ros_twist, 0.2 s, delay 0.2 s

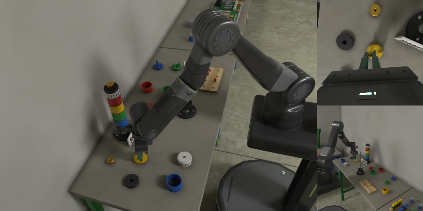R 565 317 51, 16 8 -98, 45 -89 0, 11. Base. Camera 200 856 911, 31 -66 -69, -94 -34 -10

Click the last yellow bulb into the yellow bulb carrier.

twist: {linear: {x: -0.001, y: -0.001, z: -0.001}, angular: {x: 0.00, y: 0.00, z: 0.00}}
gripper: {position: 0.000}
cmd_vel: {linear: {x: 0.000, y: 0.000}, angular: {z: 0.00}}
